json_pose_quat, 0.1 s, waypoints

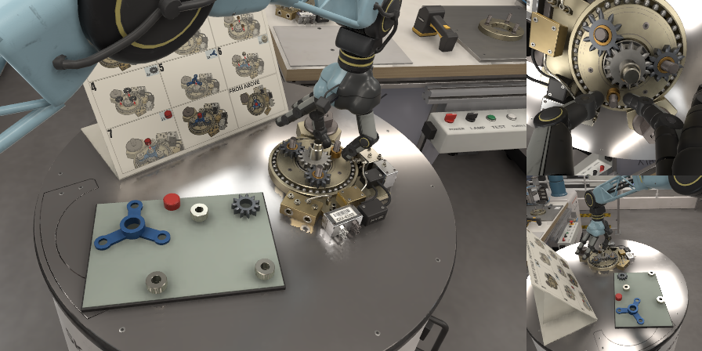R 746 571 51, 1 0 -100, -70 71 0, 28, tips 0 -27 175, 30 122 160, 0 23 177, -30 126 155. Base. Camera 508 -99 584, 10 73 -67, 99 -8 7
{"arm": {"position": [0.746, 0.571, 0.051], "rotation": [0.006, -0.378, 0.926, 0.000], "gripper": 0.028, "thumb": [0.000, -0.027, 0.175], "index": [0.030, 0.122, 0.160], "middle": [0.000, 0.023, 0.177], "ring": [-0.030, 0.126, 0.155]}, "base": [0.000, 0.000, 0.000]}

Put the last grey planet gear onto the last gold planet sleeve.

{"arm": {"position": [0.746, 0.571, 0.063], "rotation": [0.005, -0.371, 0.929, 0.000], "index": [0.030, 0.124, 0.158], "middle": [0.000, 0.024, 0.177], "ring": [-0.030, 0.125, 0.156]}, "base": [0.001, 0.000, 0.000]}
